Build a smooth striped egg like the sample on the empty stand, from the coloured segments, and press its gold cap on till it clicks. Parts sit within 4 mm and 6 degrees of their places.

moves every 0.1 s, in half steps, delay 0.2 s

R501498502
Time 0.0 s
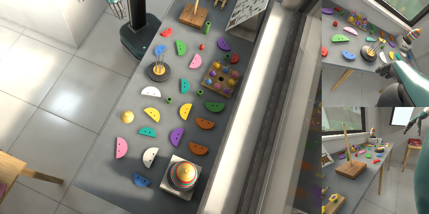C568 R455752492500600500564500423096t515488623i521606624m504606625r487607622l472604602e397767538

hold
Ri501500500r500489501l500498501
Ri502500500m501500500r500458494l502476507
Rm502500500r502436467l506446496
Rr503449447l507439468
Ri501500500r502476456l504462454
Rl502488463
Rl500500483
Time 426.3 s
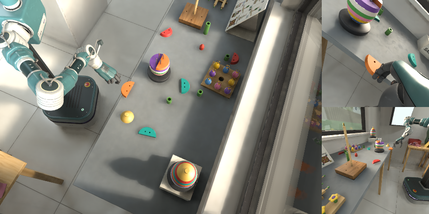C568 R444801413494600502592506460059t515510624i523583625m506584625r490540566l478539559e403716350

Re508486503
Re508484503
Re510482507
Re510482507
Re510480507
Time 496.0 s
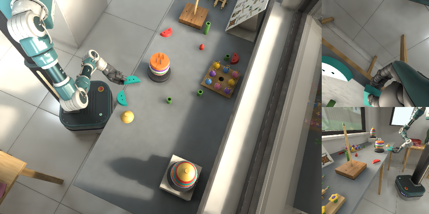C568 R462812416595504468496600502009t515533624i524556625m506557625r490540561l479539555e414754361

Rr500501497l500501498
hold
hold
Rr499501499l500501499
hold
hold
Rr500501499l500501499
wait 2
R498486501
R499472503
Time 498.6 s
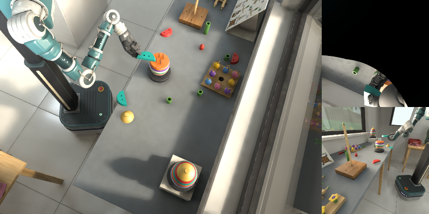C568 R488764431571504430498600503008t514533624i523557626m507557625r490543556l478542551e420762405

R560500534499518498500e563456551
R539510522499512498500e547466525
R518520510501506497500e528480503
R505516502e513492494
R500506500e505498496
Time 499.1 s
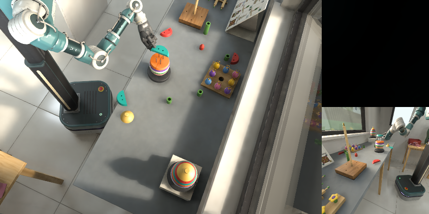C568 R504765440557502418499600502008t514533624i523557626m507557625r490543556l478542551e433753417

hold
hold
hold
R498502501
R498504501e509496496
R496506502e512494492
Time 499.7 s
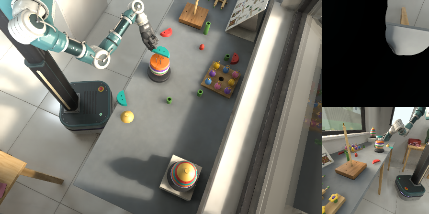C568 R504767439557503418500600503008t514533624i523557626m507557625r490543556l478542551e434753416

R498504501e510494493
R498506501e509494496
R498506501e509494496
Re507496497
R498502501
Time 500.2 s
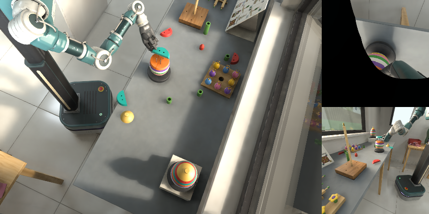C568 R504769440557503418500600503008t514533624i523557626m507557625r490543556l478542551e436752414

R496502502
R496502502
R498502501
R498502501e507494497
R498502501e511492495
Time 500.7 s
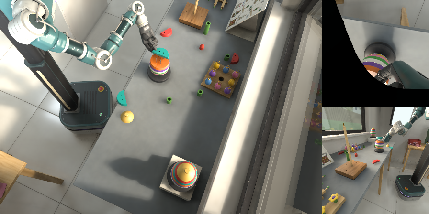C568 R504770440557503418500600503008t514533624i523557626m507557625r490543556l478542551e436752414

R498502501e507494497
R496504502e505498498
R496504502e505498498
R498504501
R500504500
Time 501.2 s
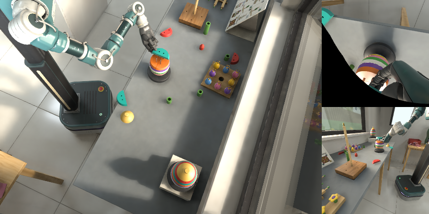C568 R504771440557503418500600503008t514533624i523557626m507557625r490543556l478542551e438751412

R498506501
R498506501
hold
hold
Rt501508497i500499500m500499500l501500500
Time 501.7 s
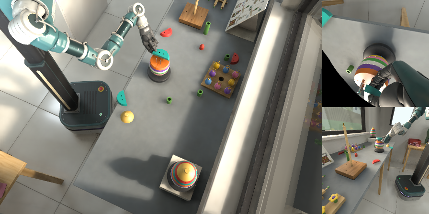C568 R504772439557503418500600503008t514533624i523556626m507557625r490543556l478542551e438751412

R496500502t500488501i500501501m500501501
Rt500487501i500501500
Rt500485501
Rt499488500
Rt499496500
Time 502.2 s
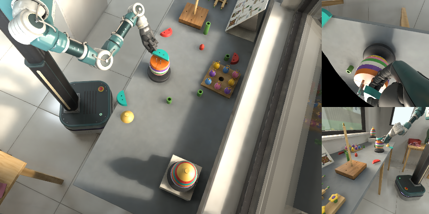C568 R504772440557503418500600503018t514523624i523557626m507557626r490543556l479542551e438751412

Rt499501500
Rt500504500
Rt500503500
hold
hold
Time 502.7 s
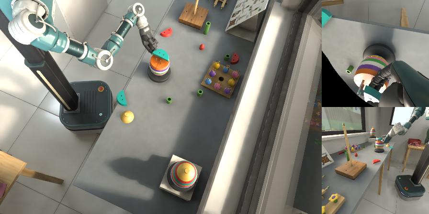C568 R504772440557503418500600503021t513521624i523557625m507557626r490543556l479542551e438751412

R498500501
R498504501
R496506502
R495504504e504496500
R494504505e511492499
R495504504e511492499
R495504504e505496502
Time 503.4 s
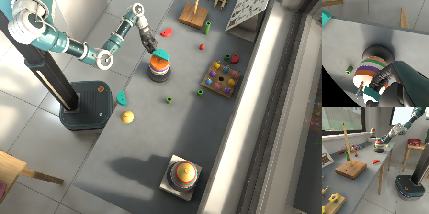C568 R504773440557503418500600503019t513521624i523557625m507555625r490543556l479542551e438751412

R494506507e502498505
R493506508m500502500e502498505
R493504508e504496505
R493504508e506494504
R494504507e508494503
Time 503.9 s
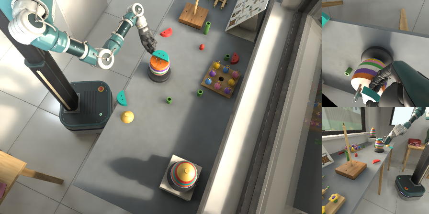C568 R503775442557503418500600503020t513521624i523557625m507557625r490543556l479542551e439750412

R494504507e508494503
R493506508e508494503
R493504508e508492503
R494504507e508494503
R494504507
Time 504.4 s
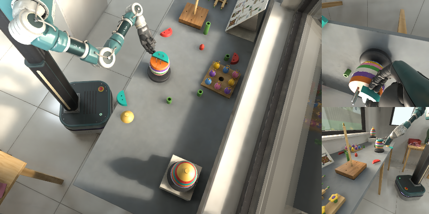C568 R501777443557503418500600503020t513522624i523557625m507557625r490543556l479542551e441749413

R493504508
R493502508
R493500508e492504510
R494498507e492504510
Re496502506
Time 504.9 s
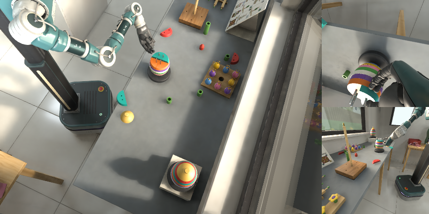C568 R500777445557503418500600503020t513522624i523557625m507557625r490543556l479542551e441748414

hold
hold
R492498510t502504500i501512500m499512500r500497510l500497509e487508515
R481498522t502502500i501514500m499514500e472516530
R468500532r500497507e458522539
R458504533498498501500i500505500r500500503e449526537
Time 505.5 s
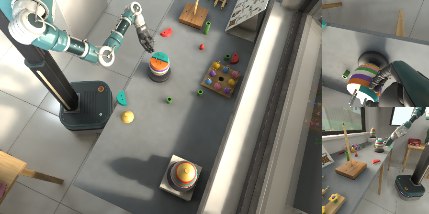C568 R499777447557503418500600503024t514523624i523562626m506562625r490541561l479540555e437751418

R438512513498492501500r500500501e433540508
R424520488500486500500e424550473
R421526466500484500500e428548447
R422528459498484501500e437538434
R425526457498484501500
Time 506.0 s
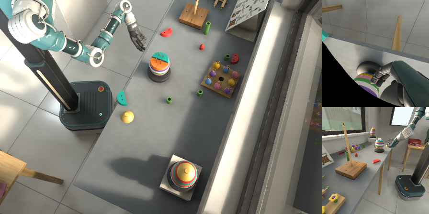C568 R484781450563503422499600503032t515523624i524570625m506571625r490540566l479539560e419762416

R425526457500484500500
R425528457500486500500
R428530454498486501500
R433530449498486501500
R438532445500486500500e426502428
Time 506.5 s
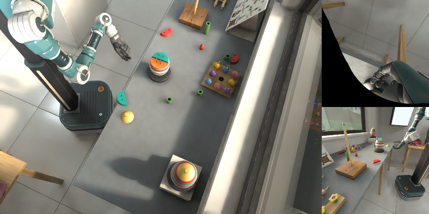C568 R466787439573504432498600503032t515523624i524570625m506571625r490540566l479539560e407767399

R447536441500488500500e400500436
R451538437498488501500e397492439
R459538433498488501500e426480430
R466540430498490501500
R472542429500490500500
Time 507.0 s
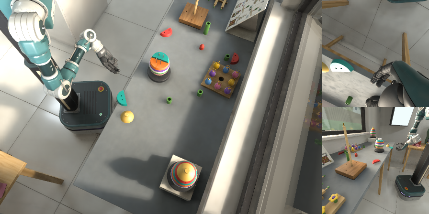C568 R451797424581504442496600502032t515523624i524570625m506571625r490540566l479539560e385767380

R475542430500490500500
R478536437500492500500
R487530449500494500500
R500526467
R512520483
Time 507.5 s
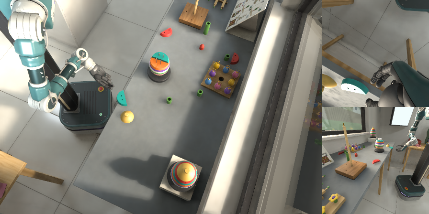C568 R443807405586504450496600502032t515523624i524570625m506571625r490540566l479539560e377758360

R511510495
hold
hold
hold
R503500501
